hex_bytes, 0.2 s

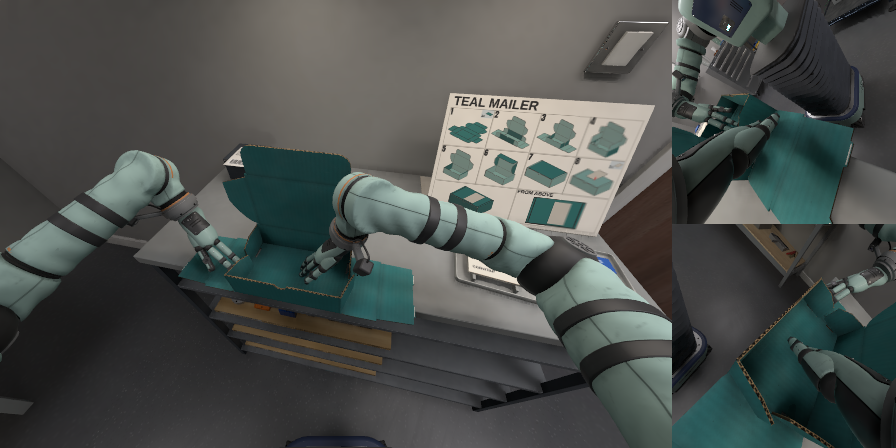R 10 405 244, 34 94 -9, -90 35 26, 25, tips 47 87 62, 23 121 81, 4 128 85. L -276 417 318, -4 98 19, -82 -14 55, 25, tips 46 -88 62, 22 -121 81, 3 -129 86. Base. Head 0 31. Camera 1269, 0 71 70, 100 0 0

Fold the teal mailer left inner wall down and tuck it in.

8038037FE800800800DFE8008008008008008008008008008CB8BC7FF80E833729AFE800800800800800800800800800800800800800800
